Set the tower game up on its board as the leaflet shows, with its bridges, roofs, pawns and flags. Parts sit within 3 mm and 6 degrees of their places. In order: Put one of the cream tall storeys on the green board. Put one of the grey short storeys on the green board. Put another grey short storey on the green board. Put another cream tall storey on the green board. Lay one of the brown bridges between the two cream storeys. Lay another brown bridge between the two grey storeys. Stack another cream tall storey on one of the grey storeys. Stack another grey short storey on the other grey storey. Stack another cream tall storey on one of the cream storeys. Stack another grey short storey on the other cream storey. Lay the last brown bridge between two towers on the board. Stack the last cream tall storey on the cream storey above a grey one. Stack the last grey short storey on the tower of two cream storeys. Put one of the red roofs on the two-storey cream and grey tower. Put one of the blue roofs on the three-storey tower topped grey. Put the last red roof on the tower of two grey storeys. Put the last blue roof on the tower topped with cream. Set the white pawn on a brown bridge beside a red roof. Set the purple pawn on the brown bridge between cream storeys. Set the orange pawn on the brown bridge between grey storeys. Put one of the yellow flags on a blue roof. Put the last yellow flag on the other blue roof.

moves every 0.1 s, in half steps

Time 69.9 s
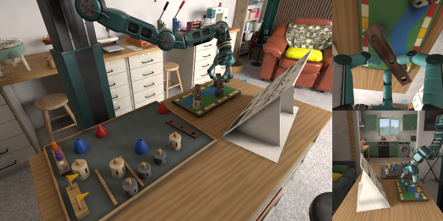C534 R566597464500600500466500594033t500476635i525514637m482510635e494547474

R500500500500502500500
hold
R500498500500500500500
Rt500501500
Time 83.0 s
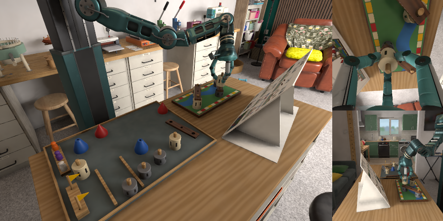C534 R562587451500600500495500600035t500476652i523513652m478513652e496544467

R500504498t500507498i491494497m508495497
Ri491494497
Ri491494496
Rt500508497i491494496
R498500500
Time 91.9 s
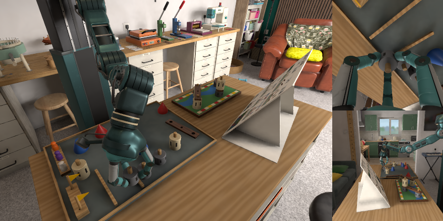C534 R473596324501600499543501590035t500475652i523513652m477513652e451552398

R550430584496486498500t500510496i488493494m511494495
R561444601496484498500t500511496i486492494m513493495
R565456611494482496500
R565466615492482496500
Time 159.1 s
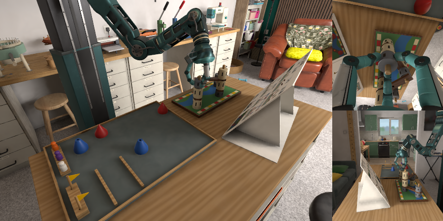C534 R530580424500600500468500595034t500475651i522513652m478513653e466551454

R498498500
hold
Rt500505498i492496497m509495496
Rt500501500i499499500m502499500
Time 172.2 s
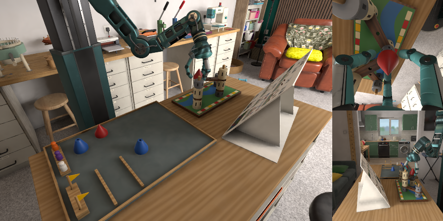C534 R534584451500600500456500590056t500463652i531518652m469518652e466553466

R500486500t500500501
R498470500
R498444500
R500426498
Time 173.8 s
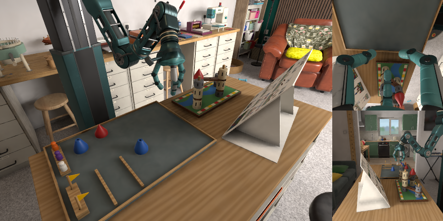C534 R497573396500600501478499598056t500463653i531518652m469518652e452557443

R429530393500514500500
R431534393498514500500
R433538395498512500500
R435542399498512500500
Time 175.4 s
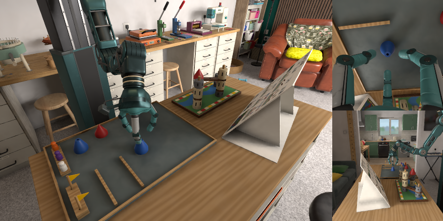C534 R473594359500600500494500600056t500463653i531518652m469518652e439557430

R500548500
R500562500
R500560500
R500550502
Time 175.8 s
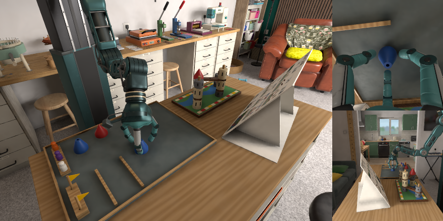C534 R473606359500600500494500600056t500463653i531518652m469518652e438558432

R500534502
R500520500
R500508500
hold
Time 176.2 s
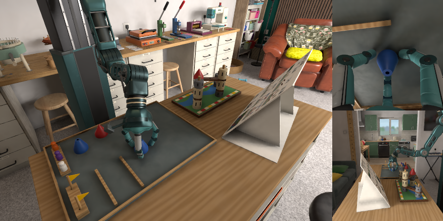C534 R473610360500600500494500600056t500464653i531518652m469518652e437559433

R500500500
Rt500504500i498499500m502499500
Rt500506500i496498500m504498500
hold
Rt500506500i496498500m504498500
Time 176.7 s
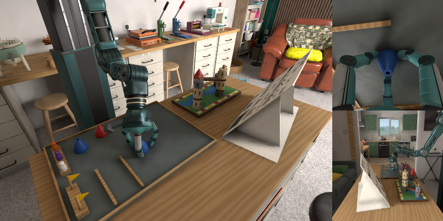C534 R473610360500600500494500600048t500469653i528516652m472516652e437559433

Rt500506500i496498500m504498500
Rt500506499i496498500m504498500
Rt500500499i500500499m504498500
Rt500504499i496498499m503498499
R500502500t500508497i492495497m507496497
Rt500512497i487493496m510494496
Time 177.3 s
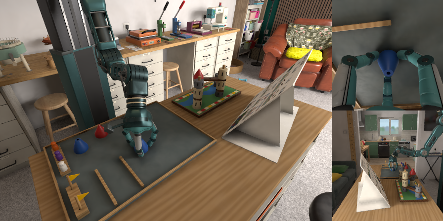C534 R473610360500600500494500600043t500471653i527516652m475515652e437559433

Rt500511496
hold
Rm510494496
hold
R500498500
R500486500
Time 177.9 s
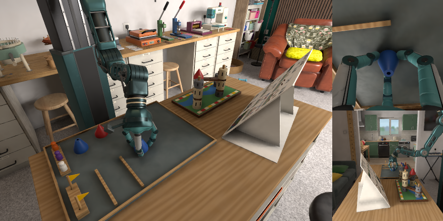C534 R473610360500600500494500600042t500472653i527515652m475514652e437559433

R502466500
R508438506
R515414515500496500500
R530400533500494500500
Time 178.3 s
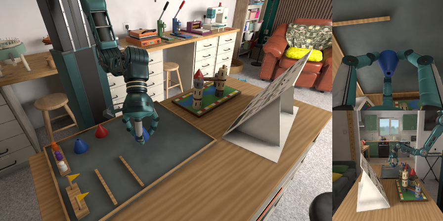C534 R475595362500600500492500600042t500472653i527515652m475514652e439558432

R546398552500490502500
R561406567502488502500
R570416577502486502500
R576428585502486500500
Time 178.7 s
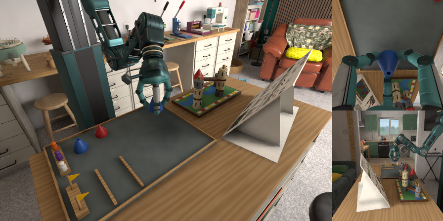C534 R489576376500600499484501599042t500472653i527515652m475514652e447556433

R580440588502484500500
R582452592502484500500
R583460596502482500500
R585468598502482500500
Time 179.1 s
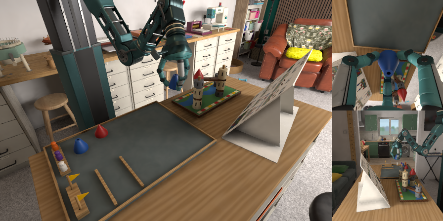C534 R506566397500600500471500596042t500472653i527515652m475514652e458553438

R587474598500482500500
R587482596500484500500
R583490594502484500500
R570504579502486500500
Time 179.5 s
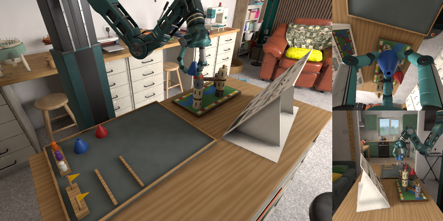C534 R522563415500600500461500592042t500472653i527515652m475514652e469548448

R553518560500490500500
R530524533500494500500
R511524512i488492495m510495496
R502518502
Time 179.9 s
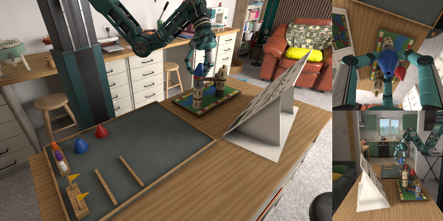C534 R530568423499600499457500590042t500472653i527515652m475514652e471548452

R500510500
R500504500t500510497i489492496
hold
hold
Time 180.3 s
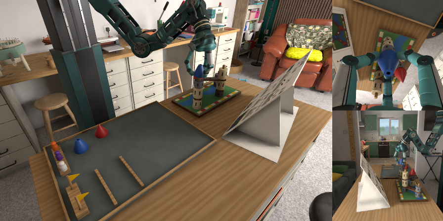C534 R530569423499600500457500590042t500472653i527515652m475514652e470549452

Ri489492495m510495496
Ri489492495m510495496
R500500502i489492495m510495496
R500502504502500498500i489492496m510496497
R500504504i489492496m510496497
R500508500i489492496m510496496
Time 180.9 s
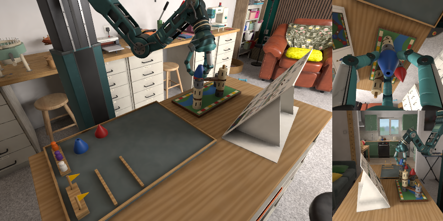C534 R530569424500600500457500590042t500472653i527515652m475514652e469549452

R502510500i489492495m510495496
R500512500i489492495m510495496
R500512500i489492496m510496497
R500510500i489492496m510496496
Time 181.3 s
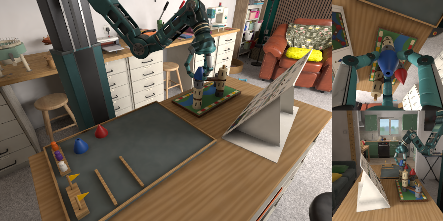C534 R530571424500600501457500590042t500472653i527515652m475514652e468550453

R502510500i489492496m510496496
R502510500i489491496m510496497
R500512500i489491496m510496497
R500510500i489491496m510496497
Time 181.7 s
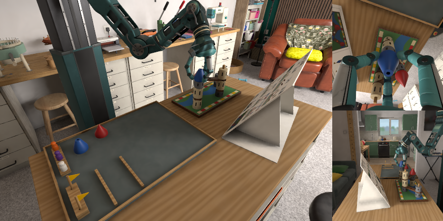C534 R530574424500600501457500590042t500472653i527515652m475514652e468550453

R500510500i489491495m510496496
R500512500i489492496m510496497
R500500500i489492496m510496496
Ri489492496m510496496
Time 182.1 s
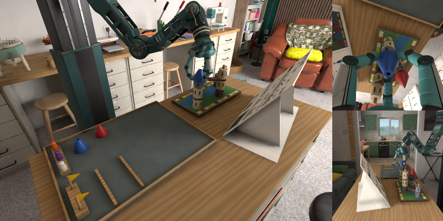C534 R530574424501600500457500590042t500472653i527515652m475514652e468550453

Ri489491496m510496497
Ri489491496m510496497
Ri489491496m510496497
Ri489491496m510496497
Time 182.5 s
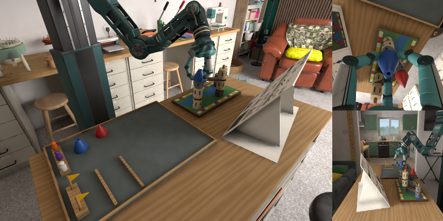C534 R530574424500600500457500590042t500472653i527515652m475514652e468550453

Rt500507498i492494498m507497498
Rt500502499i498498499m502499499
Rt500499500i501500500m499500500
Rt500499500i501501500m499501500
Rt500498500i501501500m498501500
Rt500498500i502501500m498501500
Rt500492500i505503500m495503500
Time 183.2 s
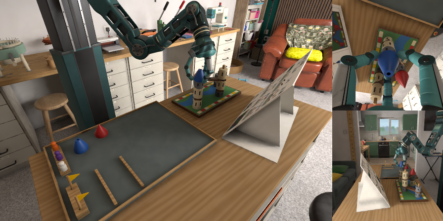C534 R530574424500600500457500590048t500469653i529517652m473516652e468550453

Ri505503500
Rt500495499i503502500
Ri499500500
R500496500i499499500
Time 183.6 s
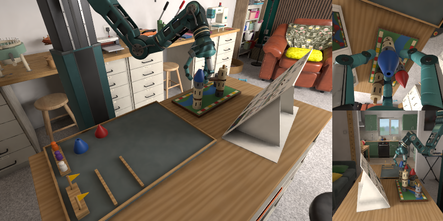C534 R530574424500600500457500590058t500463652i533519652m469518652e468550453

R500484498
R500468498
R500448498498500496500
R498438494496504492500m499500500
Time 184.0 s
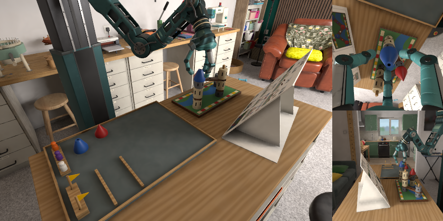C534 R530566423503600499457502590057t500463652i532519652m469518652e470549452

R493448476495520488500
R486470457495538482500
R481482437495556474500
R472490425495566470500
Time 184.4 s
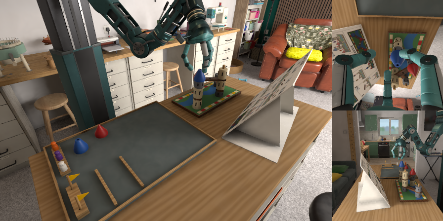C534 R528559413517598492489510599058t500463652i532519652m468518652e470548450

R464494420496570466500
R456498422496572464500
R446502424496572464500
R434504425498570464500
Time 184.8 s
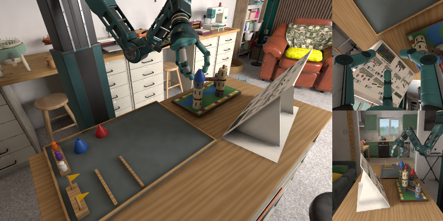C534 R520559397533592479536508593058t500463652i532519652m468518652e463552446

R418508426498570462500
R405514430498568464500
R391518443496560468500
R384520453495550474500
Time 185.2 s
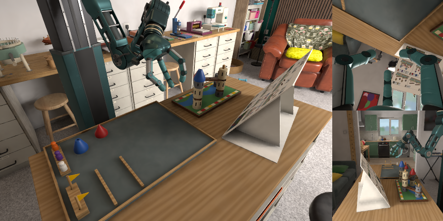C534 R496561381542580457579492561058t500463652i532519652m468518652e450559444

R378522466495538488500
R375526476498528504500
R375530486505518518500
R376536494513510527500
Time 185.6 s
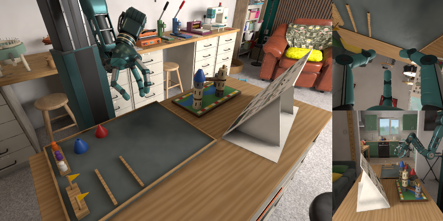C534 R469567376530582451589495545058t500463652i532519652m468518652e436564447

R378540502521506531500
R382546508527504531500
R384552509531502529500
R392560511535502526500
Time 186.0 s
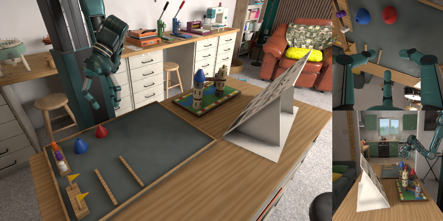C534 R443578378510595469590505543058t500463652i532519652m468518652e428565448

R416566508541500520500
R444566507543500514500
R470550501535500510500
R490530498524500507500
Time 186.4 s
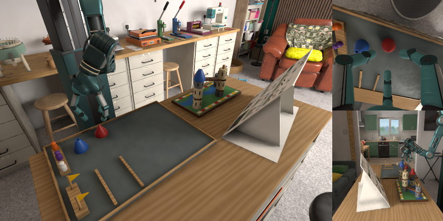C534 R432590380501600494590501544058t500463652i532519652m468518652e426565444

R498516500512500503500
R500508500504500502500
hold
hold
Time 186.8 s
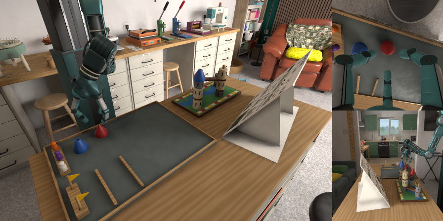C534 R432592380500600500590500544058t500463652i532519652m468518652e426564442

R500512500
R500528500
R500548502
R500562500498502498500
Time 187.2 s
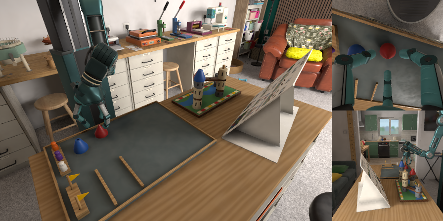C534 R432600380500600500590500544058t500463652i532519652m468518652e425565444

R500562500
R498552500
R500536500
R500522500
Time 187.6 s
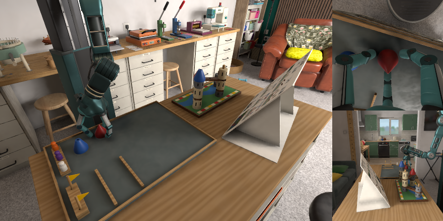C534 R432609380500600500590500544058t500463652i532519652m468518652e424566448

hold
hold
R500502500t500502500i498499500m502499500
Rt500504500i496498500m504498500
hold
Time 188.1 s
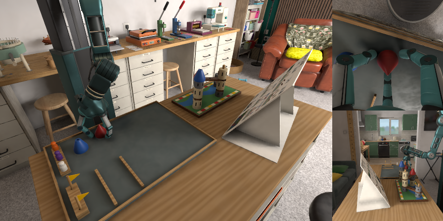C534 R432610380500600500590500544054t500465652i531518652m470517652e424566448

Rt500504500m504498500
Rt500504500i496498500m504498500
Rt500504500m504498500
Rt500504500i496498500m504498500
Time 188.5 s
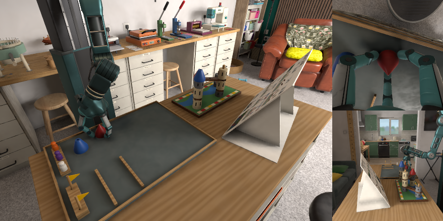C534 R432610380500600500590500544046t500470652i528516652m474515652e424566448

Rt500504500i496498500m504498500
Rt500499500i499500500m499500500
Rt500502499i496498499m504498499
Rt500506498i492495497m508495497
Rt500509497i489494496m512493495
hold
R500498500m510494496
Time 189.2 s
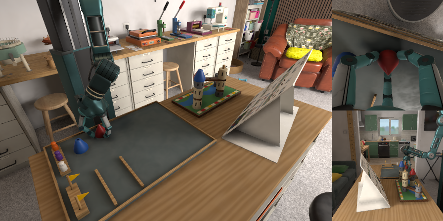C534 R432610380500600499590500544042t500471652i527515652m476514652e424566448

R500486500
R502470500
R504442502500498500500
R512420505500490500500
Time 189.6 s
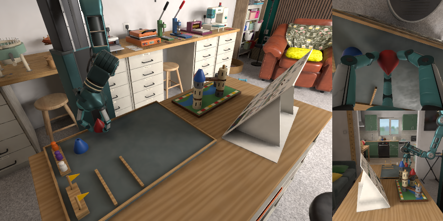C534 R433601380500600499589500545042t500471652i527515652m476514652e425566447

R535414524500468500500
R560420545502444502500
R579434560502428502500
R589448566502422500500
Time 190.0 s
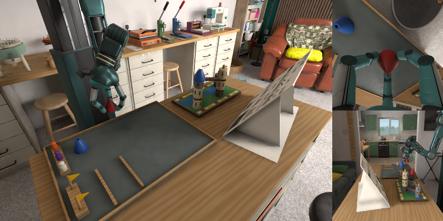C534 R444587388500600499569501573042t500471652i527515652m476514652e427566448

R595458570502420500500
R597464571502420500500
R602470575502420500500
R602474575502424498500
